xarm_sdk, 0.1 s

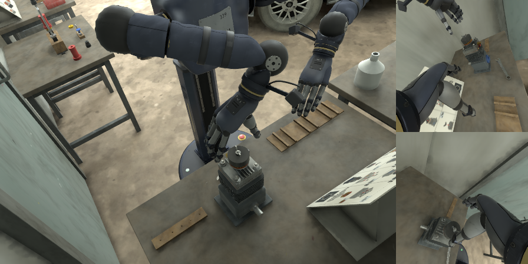R 511 -216 327, 0 0 -100, -5 -100 0, 96, tips 15 -12 123, 21 106 124, 4 107 126, -13 106 121, -28 104 102. L 440 75 248, 3 -19 -98, -47 87 -18, 96, tips 15 14 122, 21 -109 123, 4 -109 124, -13 -109 121, -28 -107 100. Base. Camera 896 -456 894, -63 25 -74, 52 84 -16
right.set_servo_cartesian([511.3, -215.8, 327.4, -180.0, 0.2, -2.9])
right.set_gripper_position(850)
right.move_thumb(15.0, -12.0, 123.1)
right.move_index(21.0, 106.1, 124.0)
right.move_middle(4.0, 106.8, 125.5)
right.move_ring(-12.6, 106.5, 121.4)
right.move_little(-28.2, 104.4, 102.2)
left.set_servo_cartesian([440.2, 74.6, 247.7, -169.6, -3.3, -152.3])
left.set_gripper_position(850)
left.move_thumb(15.3, 14.4, 121.7)
left.move_index(21.3, -108.5, 123.1)
left.move_middle(3.7, -108.9, 123.9)
left.move_ring(-12.8, -109.4, 120.8)
left.move_little(-27.9, -106.8, 100.0)
base.move(0.0, 0.0, 0.0)

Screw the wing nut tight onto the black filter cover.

right.set_servo_cartesian([516.6, -220.0, 331.2, -180.0, 0.2, 6.1])
right.move_thumb(14.8, -11.5, 123.3)
right.move_index(20.9, 106.3, 124.4)
right.move_middle(4.1, 106.8, 125.5)
right.move_ring(-12.1, 106.5, 121.4)
right.move_little(-28.0, 104.1, 102.3)
left.set_servo_cartesian([439.9, 75.3, 247.6, -169.6, -3.2, -152.3])
left.move_thumb(15.4, 14.5, 121.7)
left.move_index(21.4, -108.5, 123.2)
left.move_ring(-12.8, -109.6, 120.7)
left.move_little(-28.1, -107.2, 99.4)
